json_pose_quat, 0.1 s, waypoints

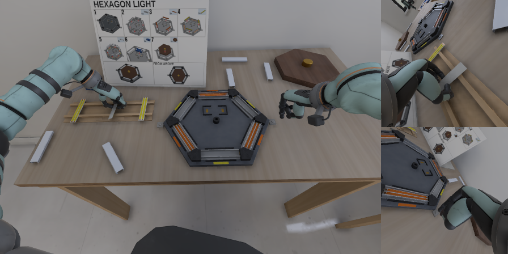R 520 -167 89, 0 0 -100, 81 58 0, 0, tips 18 37 67, 15 40 104, 5 37 62. L 517 394 11, -2 13 -99, -19 97 13, 6, tips 14 -25 90, 15 -52 91, 5 -37 60. Base. Head 12 46. Camera 145 17 494, 57 14 -81, 21 -98 -3
{"right": {"position": [0.520, -0.167, 0.089], "rotation": [0.001, 0.457, 0.889, -0.002], "gripper": 0.000, "thumb": [0.018, 0.037, 0.067], "index": [0.015, 0.040, 0.104], "middle": [0.005, 0.037, 0.062]}, "left": {"position": [0.517, 0.394, 0.011], "rotation": [0.004, 0.097, -0.993, -0.066], "gripper": 0.006, "thumb": [0.014, -0.025, 0.090], "index": [0.015, -0.052, 0.091], "middle": [0.005, -0.037, 0.060]}, "base": [0.000, 0.000, 0.000], "head": [0.210, 0.802]}

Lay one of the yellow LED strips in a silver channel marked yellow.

{"right": {"position": [0.520, -0.168, 0.088], "rotation": [0.001, 0.459, 0.889, -0.002], "thumb": [0.018, 0.038, 0.068], "index": [0.014, 0.040, 0.105], "middle": [0.005, 0.036, 0.063]}, "left": {"position": [0.517, 0.392, 0.013], "rotation": [-0.001, 0.098, -0.995, -0.018], "gripper": 0.002, "thumb": [0.014, -0.029, 0.090], "index": [0.015, -0.048, 0.092], "middle": [0.005, -0.037, 0.063]}, "head": [0.198, 0.802]}
